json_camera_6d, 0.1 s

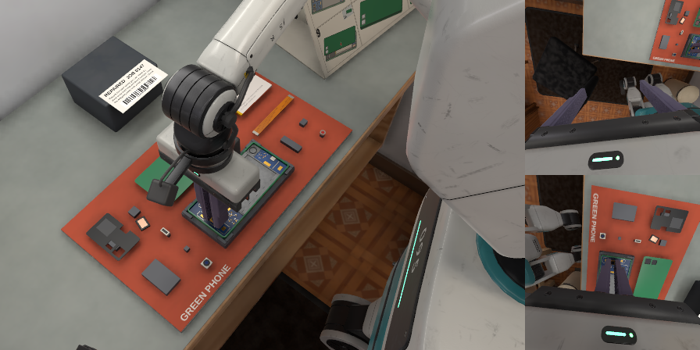R -69 58 736, -2 52 86, -79 -53 31, 9. L -144 246 402, -2 51 86, 37 -79 48, 128. Camera 709, 2 -51 -86
{"right": {"position": [-0.069, 0.058, 0.736], "rotation": [-0.613, 0.671, -0.417, -0.790, -0.531, 0.307], "gripper": 0.009}, "left": {"position": [-0.144, 0.246, 0.402], "rotation": [-0.929, -0.328, 0.173, 0.370, -0.795, 0.481], "gripper": 0.128}}

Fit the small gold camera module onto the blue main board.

{"right": {"position": [-0.070, 0.060, 0.739], "rotation": [-0.613, 0.673, -0.413, -0.789, -0.537, 0.297], "gripper": 0.006}, "left": {"position": [-0.143, 0.246, 0.402], "rotation": [-0.929, -0.327, 0.172, 0.369, -0.795, 0.481], "gripper": 0.128}}
